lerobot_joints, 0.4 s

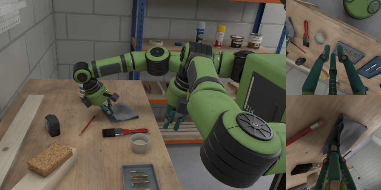R joints 88 25 -114 30 102 -106 13, 519 -370 20, -48 -18 -86, -11 -96 26, 4. L joints 97 16 -78 116 -86 87 -29, 356 -58 163, 9 -24 -97, -76 62 -22, 22. Torso joints 712. Camera 558 530 538, -17 -89 -43, -99 15 7
{"right_j1.pos": 88.4, "right_j2.pos": 24.8, "right_j3.pos": -113.8, "right_j4.pos": 29.9, "right_j5.pos": 101.6, "right_j6.pos": -106.2, "right_j7.pos": 12.6, "right_grip.pos": 4, "left_j1.pos": 96.6, "left_j2.pos": 16.4, "left_j3.pos": -77.7, "left_j4.pos": 116.3, "left_j5.pos": -85.5, "left_j6.pos": 86.8, "left_j7.pos": -28.9, "left_grip.pos": 21, "t1.pos": 712.4}

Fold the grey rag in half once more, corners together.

{"right_j1.pos": 87.4, "right_j2.pos": 22.2, "right_j3.pos": -114.1, "right_j4.pos": 23.8, "right_j5.pos": 101.1, "right_j6.pos": -107.1, "right_j7.pos": 8.6, "right_grip.pos": 0, "left_j1.pos": 96.6, "left_j2.pos": 16.5, "left_j3.pos": -77.7, "left_j4.pos": 116.3, "left_j5.pos": -85.5, "left_j6.pos": 86.8, "left_j7.pos": -28.9, "left_grip.pos": 21, "t1.pos": 712.4}
